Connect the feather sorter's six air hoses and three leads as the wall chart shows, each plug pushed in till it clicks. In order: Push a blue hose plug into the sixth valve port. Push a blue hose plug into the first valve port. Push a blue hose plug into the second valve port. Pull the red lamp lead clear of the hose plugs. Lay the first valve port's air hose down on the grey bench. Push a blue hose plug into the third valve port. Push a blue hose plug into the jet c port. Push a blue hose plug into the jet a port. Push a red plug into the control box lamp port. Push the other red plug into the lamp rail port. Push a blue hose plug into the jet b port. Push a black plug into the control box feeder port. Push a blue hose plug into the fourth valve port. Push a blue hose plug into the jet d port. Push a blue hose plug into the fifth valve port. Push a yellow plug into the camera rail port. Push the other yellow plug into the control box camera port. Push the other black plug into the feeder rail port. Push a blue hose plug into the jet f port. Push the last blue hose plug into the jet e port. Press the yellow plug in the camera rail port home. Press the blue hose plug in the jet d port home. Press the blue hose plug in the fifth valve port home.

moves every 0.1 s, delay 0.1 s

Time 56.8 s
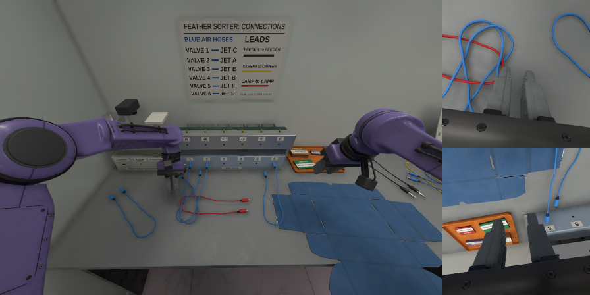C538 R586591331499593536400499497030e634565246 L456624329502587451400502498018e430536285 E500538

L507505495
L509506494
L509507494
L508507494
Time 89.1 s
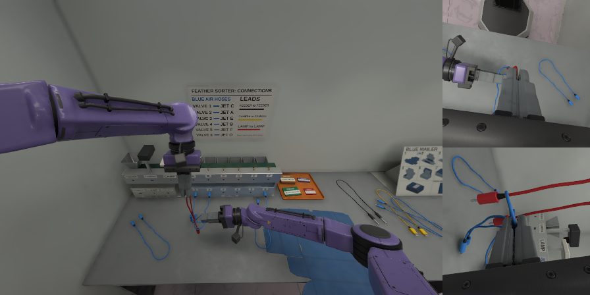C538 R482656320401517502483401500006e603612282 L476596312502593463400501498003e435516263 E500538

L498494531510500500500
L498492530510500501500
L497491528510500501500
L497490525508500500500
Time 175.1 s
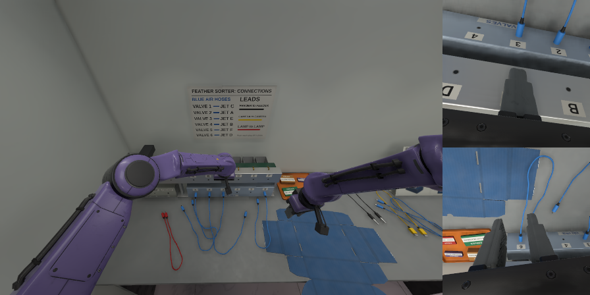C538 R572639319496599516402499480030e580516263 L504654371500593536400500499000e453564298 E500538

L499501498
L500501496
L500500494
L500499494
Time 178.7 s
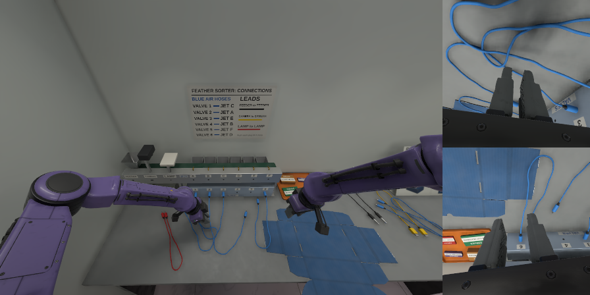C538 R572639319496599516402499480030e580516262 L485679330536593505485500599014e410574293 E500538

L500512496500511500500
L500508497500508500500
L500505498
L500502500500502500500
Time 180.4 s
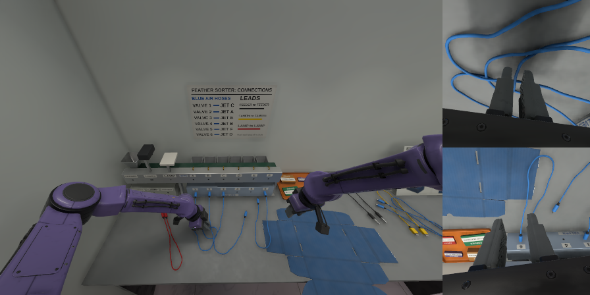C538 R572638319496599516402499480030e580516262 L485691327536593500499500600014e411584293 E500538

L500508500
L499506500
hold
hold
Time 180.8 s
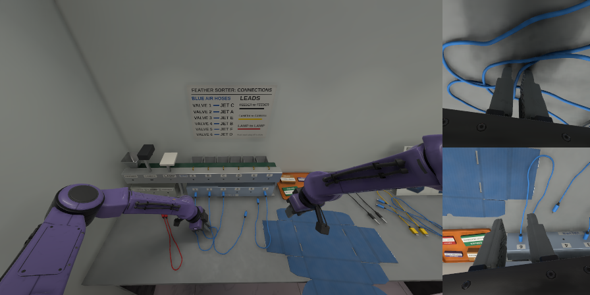C538 R572638319496599516402499480030e580516262 L485694327536593500499500600014e412587293 E500538

hold
L500500500500500500486
hold
hold
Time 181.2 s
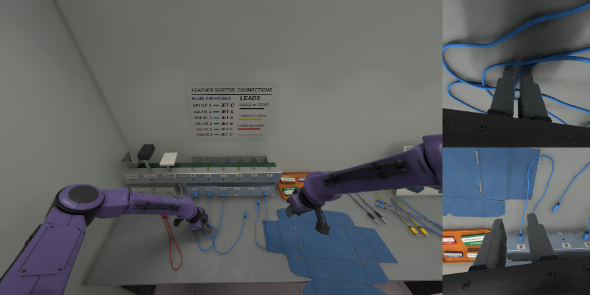C538 R572638319496599516402499480030e580516262 L485694327536593500499500600003e412587293 E500538

hold
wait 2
L502498499
L505496498500501500500
L508493497500502500500
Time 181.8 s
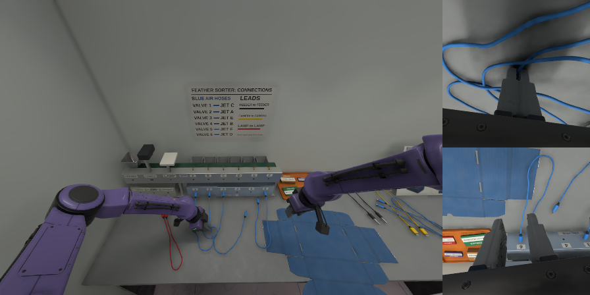C538 R572638319496599516402499480030e580516262 L485694327536593500499500600003e412587293 E500538

L509492495500503500500
L511491494500504500500
L513491493500505500500
L515491492500505500500e505499502
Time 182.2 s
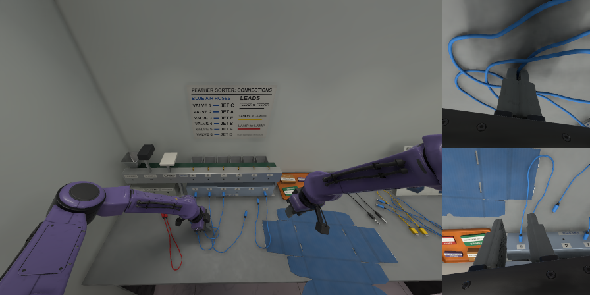C538 R572638319496599516402499480030e580516262 L488691325536593499503500600003e413585294 E500538

L515492492500506499500
L516494491500506499500
L516496491500506500500
L516497490500506500500
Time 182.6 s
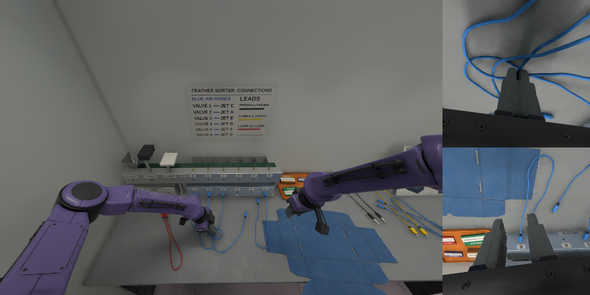C538 R572639319496599516402499480030e580516262 L493689323536593496510500600003e415585295 E500538

L515498491500506500500
L515498490500506500500
L515498491500506500500
L514498491500506500500
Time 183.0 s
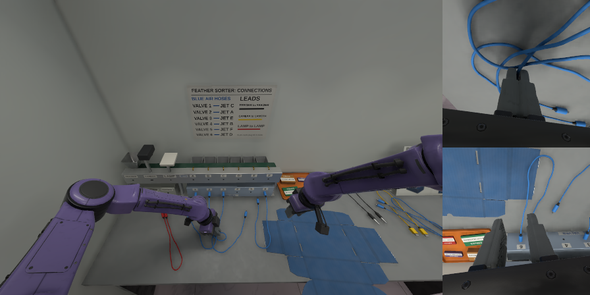C538 R572639319496599516402499480030e580516262 L499688319536593494517500598003e419585296 E500538

L512499492500505500500
L508500494500503500500
L506500495500502500500
hold
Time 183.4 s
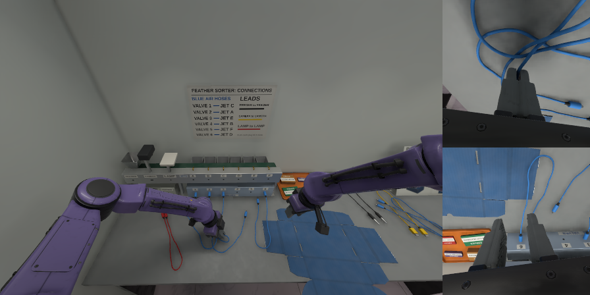C538 R572639319496599516402499480030e580516262 L504687316535593491524500597003e422585297 E500538

L501499498500501500500
L500499500
hold
hold
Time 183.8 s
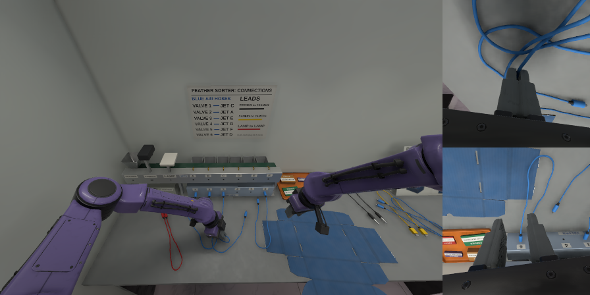C538 R572639319496599516402499480030e580516262 L505687316535593491525500597003e423585297 E500538

L500500500500500500514
L500500500500500500513
hold
hold
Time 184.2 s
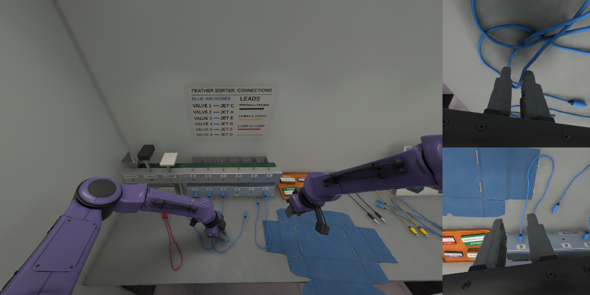C538 R572639319496599516402499480030e580516262 L505687316535593491525500597016e423585297 E500538

hold
L498497500
L496491501
L492482502
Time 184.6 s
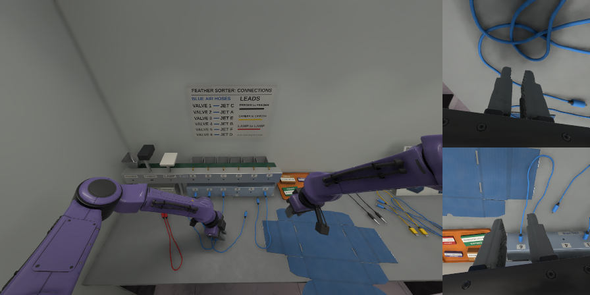C538 R572639319496599516402499480030e580516262 L504687316535593491525500597016e423585297 E500538

L489473504500499500504e483485496
Re500499502 L487472505500495500500
L487476506500489500500
L490483506500484500500
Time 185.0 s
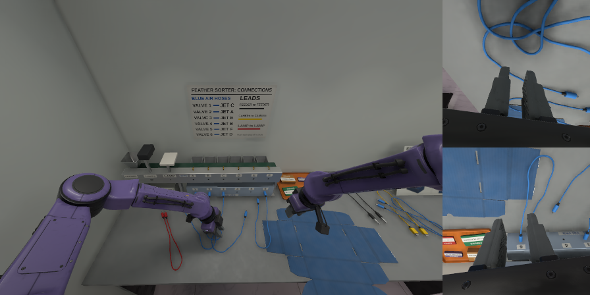C538 R572639319496599516402499480030e580516262 L501679317535593492523500597020e418579296 E500538

L492490505499482500500
L495492505499481500500e499484498
L496494505499481501505
L497496504500482501500
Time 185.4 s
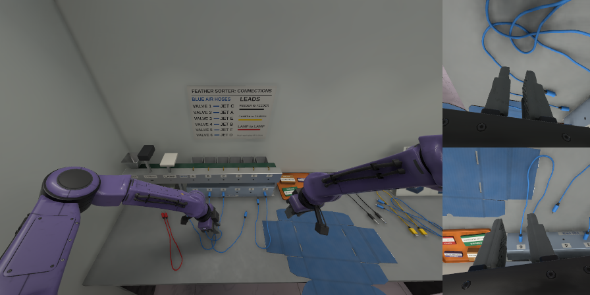C538 R572639319496599516402499480030e580516262 L498674319536593499501500600020e415572295 E500538

L497496503500482501500
L498497503500482501500e510483501
L498496503500481501500
L497497504500481500500
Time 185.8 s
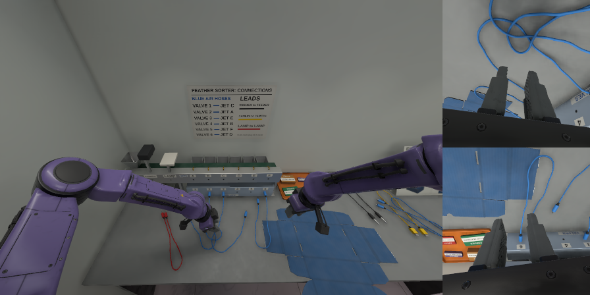C538 R572639319496599516402499480030e580516262 L497672321534594507478501598025e419565295 E500538

L497498504500481500500
L496498503499482500500
L497498503499482501505
L496499504500481501500
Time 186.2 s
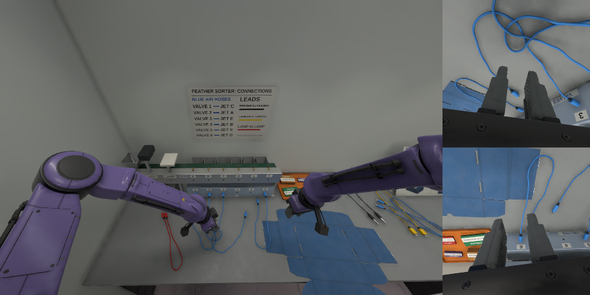C538 R572640319496599516402499480030e580516263 L496672322531594515456501590025e423561295 E500538

L497499504500481501500
L496499503500481500500
L496499503500481500500
L495499503500481500500
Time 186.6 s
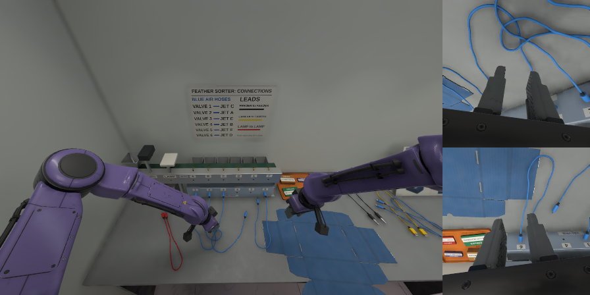C538 R572640319496599516402499480030e580516263 L494672323526594521436501577030e424560295 E500538

L495499504500481501500
L494499504499482501500
L494500504499482501505e501503501
L493500504500482500500
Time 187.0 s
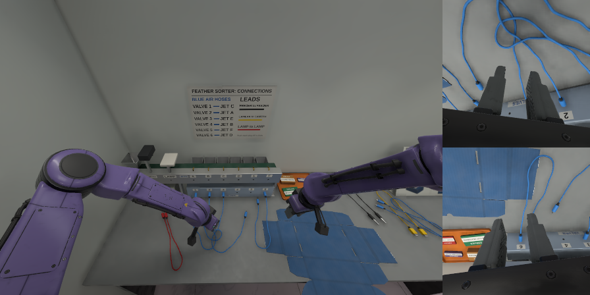C538 R572640319496599516402499480030e580516263 L492671325520594527419500559030e425560296 E500538

L493501504500481500500
L492501505500481500500
L492501505499481501500
L492501505500482501500
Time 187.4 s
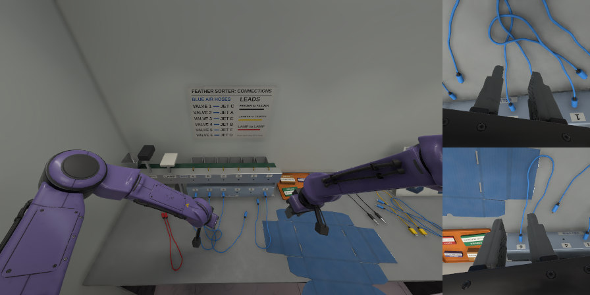C538 R572640319496599516402499480030e580516263 L490672327513595530408501538035e425561296 E500538

L492502505500482500500
L492503504500482500500
L491503504499481500505
L492503504499481500500
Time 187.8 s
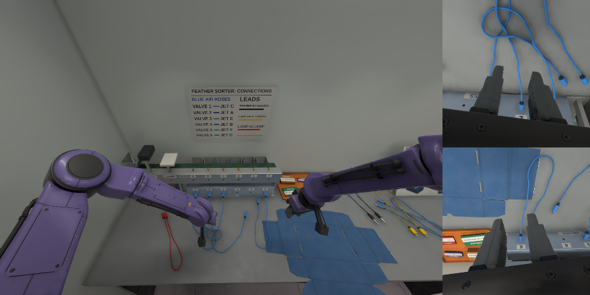C538 R572640319496599516402499480030e580516263 L487672328506595532401500516035e427561296 E500538

L491503505499481500500e503504501
L491504504499482500500
L491504504499482500500
L491504504500482500500
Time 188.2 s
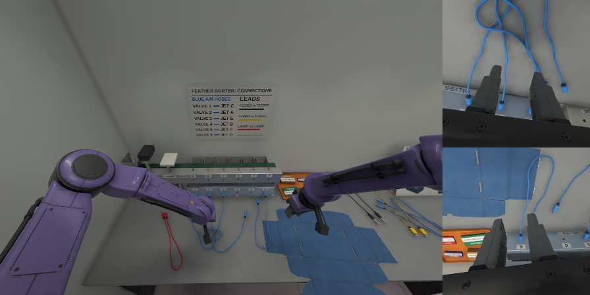C538 R572639319496599516402499480030e580516262 L483673330498595531400501492040e428561297 E500538

L491505504500481500500
L492505504499483500500
L492504504499485500500
L493503503499488500500e501504501
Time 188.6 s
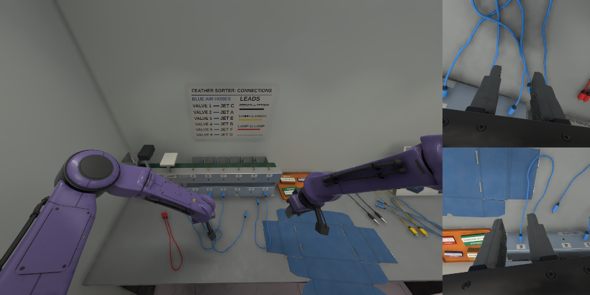C538 R572639319496599516402499480030e580516262 L480675332491595529405501469040e431562297 E500538

L495502501500491500500
L497502500500494500500
hold
hold
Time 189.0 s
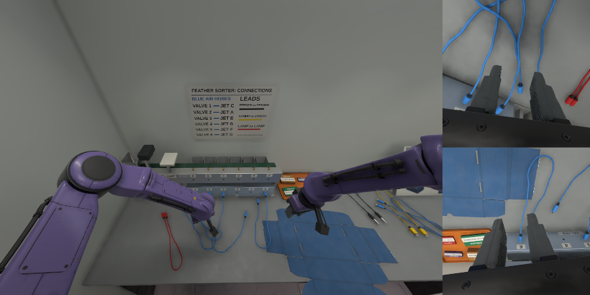C538 R572639319496599516402499480030e580516262 L478676332488596527410501457040e431563298 E500538

hold
L498500503500500500503
L494500506501499500495
L490500509501497501500
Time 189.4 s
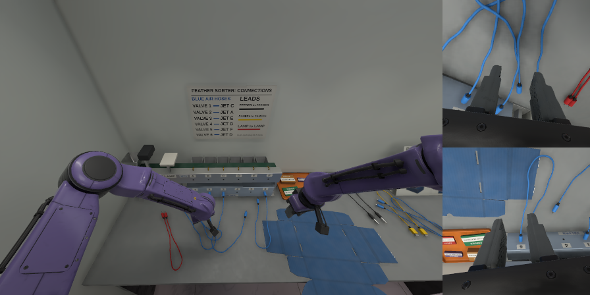C538 R572639319496599516402499480030e580516262 L478676332487595527410500457043e431563298 E500538

L487500512502496501496
L484500515502495501500
L482501516502494501496e492504500
L481502516502494501500
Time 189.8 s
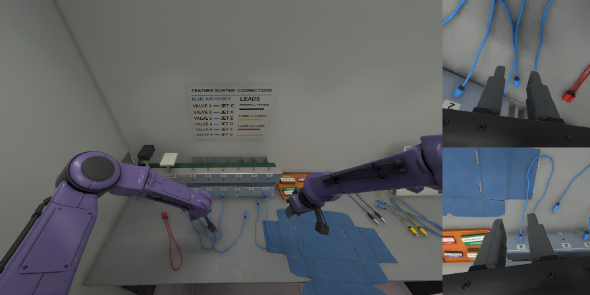C538 R572639319496599516402499480030e580516262 L474676337485595528412500453031e430563298 E500538

L481504516502494501497
L482505517502495501500
L483506518502495501500
L484506518502496501500
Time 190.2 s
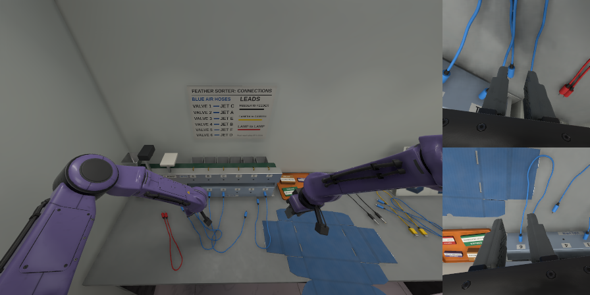C538 R572639319496599516402499480030e580516263 L467678342482594529416500446024e428565298 E500538

L485508517501497501500
L487512515
L489516512500499500503e498517502
L492520509
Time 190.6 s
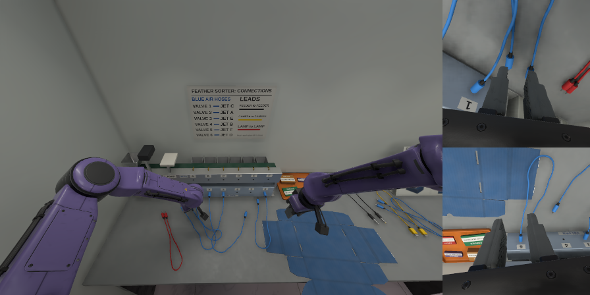C538 R572639319496599516402499480030e580516263 L461681349480593529418500443024e427569298 E500538

L494521508501500500495
L499518508
L502513509
L505508508
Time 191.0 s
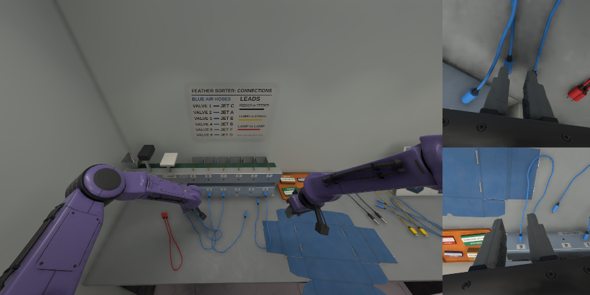C538 R572639319496599516402499480030e580516262 L459688352479593530418500442022e428575299 E500538

L505505506
L504502504
hold
hold
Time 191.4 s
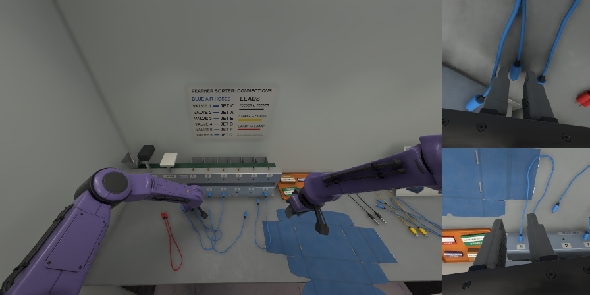C538 R572639319496599516402499480030e580516262 L460690355479593530418500442022e430578299 E500538

L500500500
hold
L500500500500500500504
L500497499
L500493497
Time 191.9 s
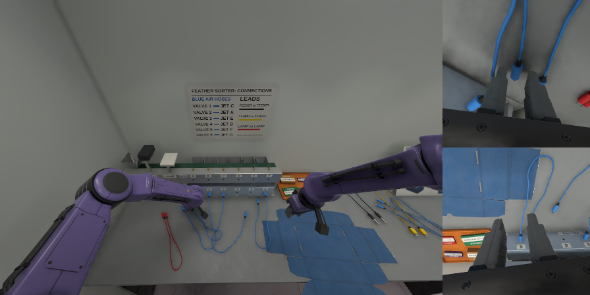C538 R572639319496599516402499480030e580516262 L460690355479593530418500443026e431578299 E500538

L499487496
L499483494500499500504e492486498
L498479494
L499478495500500500500
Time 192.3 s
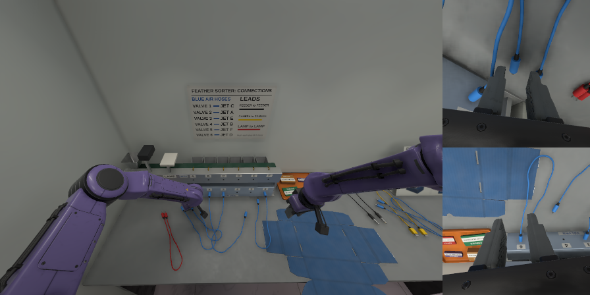C538 R572639319496599516402499480030e580516262 L460686353479593530418501442030e429575299 E500538

L500480500500504501500
L501483505500509501500
L503488509501513501500
L504492512501516501500e491499498
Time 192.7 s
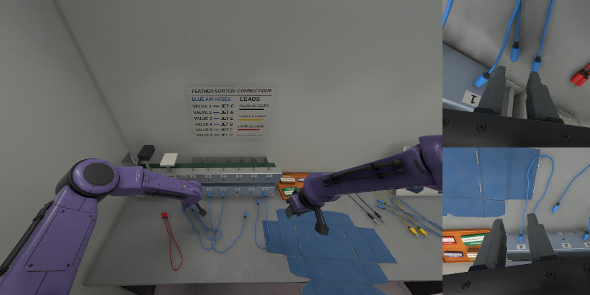C538 R572639319496599516402499480030e580516263 L460679353481593532415500448030e427569298 E500538

L505496512502517501500
L504497513502517501500
L505498512502517500500
L505498513502517500500
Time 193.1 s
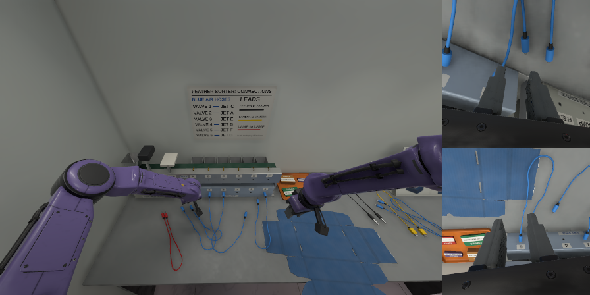C538 R572640319496599516402499480030e580516263 L462677358487592537406500467030e424569297 E500538

L506500514502517500500
L505502515502517501500
L505505514502515500500
L503508513502512500500e497512500
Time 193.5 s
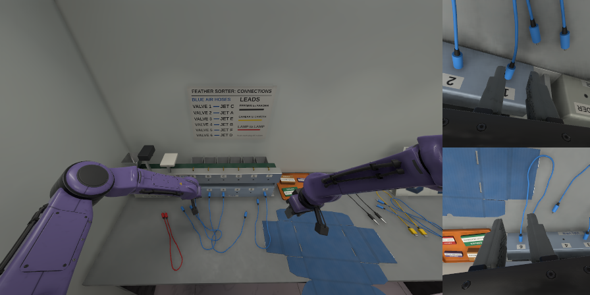C538 R572640319496599516402499480030e580516263 L464678363495591541401500488030e423571297 E500538

L502509509501508500500
L502507507501506500500
hold
hold
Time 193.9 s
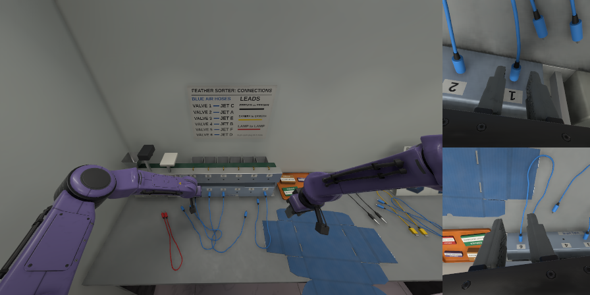C538 R572639319496599516402499480030e580516262 L465680366499590543400500499030e423574297 E500538

hold
hold
L500502501
L500504502
L500506503
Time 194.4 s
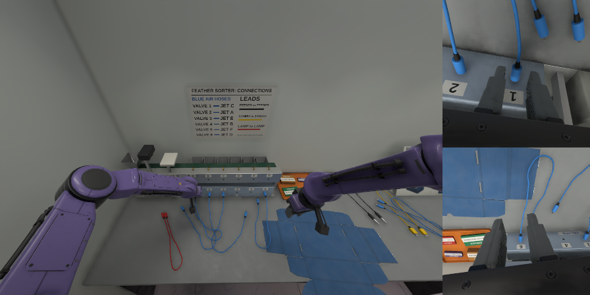C538 R572639319496599516402499480030e580516262 L465680367499590543400500499030e423574298 E500538

L499508504
L499509504
L499508504
L500505503
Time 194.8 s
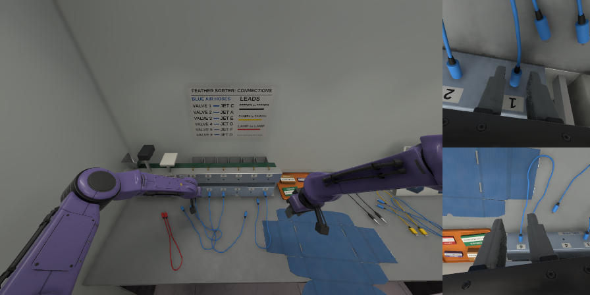C538 R572639319496599516402499480030e580516262 L465683368499590543400500499030e424577298 E500538

L500504502
hold
hold
hold
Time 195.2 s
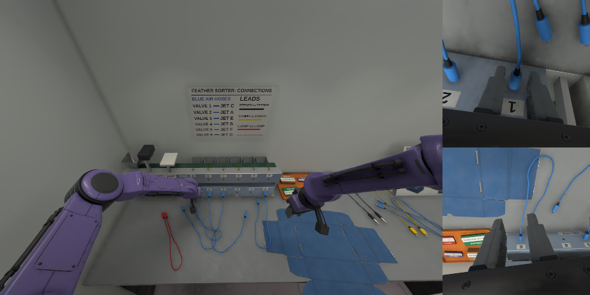C538 R572639319496599516402499480030e580516262 L465685369499590543400500499030e425578298 E500538

L500500500500500500470
hold
hold
hold
hold
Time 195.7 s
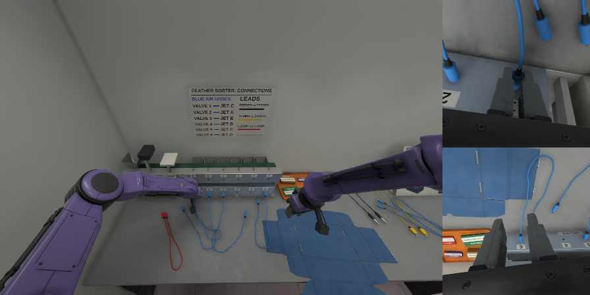C538 R572639319496599516402499480030e580516262 L465685369499590543400500499013e425578298 E500538

hold
L500500501
L500500502499500500500
L500500503
L500500504499500500500
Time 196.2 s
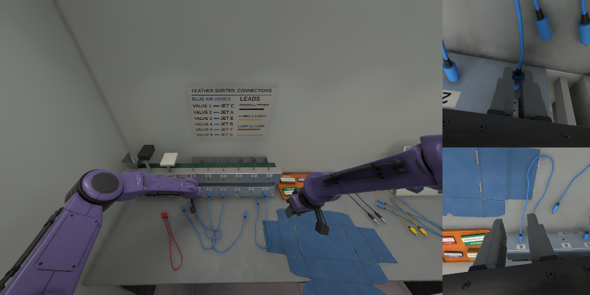C538 R572639319496599516402499480030e580516263 L465685369499591542400500499013e425579299 E500538

L499500505499500500500
L499500506
L499500507499500499500
L499500508
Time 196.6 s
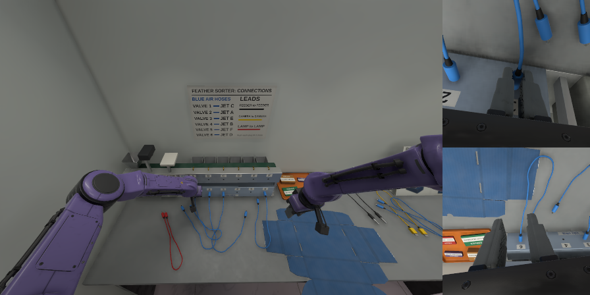C538 R572639319496599516402499480030e580516263 L465685370500592540400500499013e425579299 E500538

L499500508
L499500508500499500500
hold
hold
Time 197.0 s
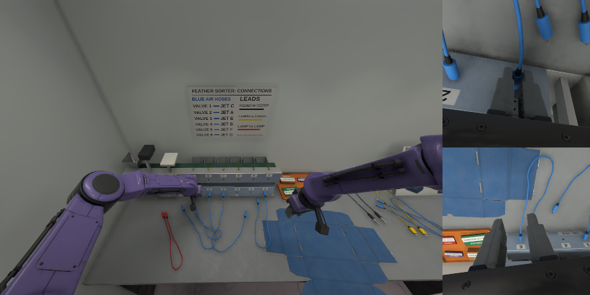C538 R572639319496599516402500480030e580516263 L465684370500593538400501499013e425580299 E500538

hold
L499500506
L500500504
L500500503
L500500501
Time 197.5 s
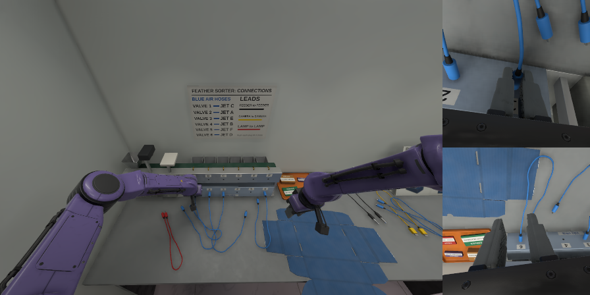C538 R572639319496599516402499480030e580516263 L465684370500592538400501498013e425580299 E500538

L500500499
L500500498
hold
L500500498
